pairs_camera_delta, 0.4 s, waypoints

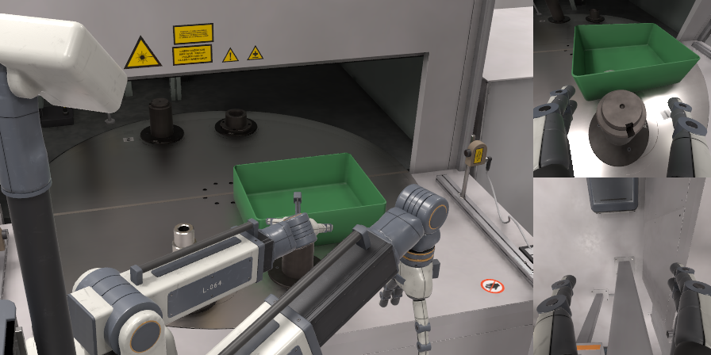R 247 262 1273, -1 87 50, -25 -48 84, 126, tips 0 -75 146, 12 74 147, -12 74 147. L 78 120 1740, 5 3 100, 100 2 -5, 126, tips 0 74 146, 12 -72 147, -12 -73 147. Camera 1113, 1 -87 -50

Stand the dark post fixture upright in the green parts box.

R: position x=+0 y=+0 z=+1 | L: position x=+0 y=+22 z=+11 grip=-6 thumb thumb_x=+0 thumb_y=-5 thumb_z=+0 index index_x=+0 index_y=+6 index_z=+0 middle middle_x=+0 middle_y=+4 middle_z=+0
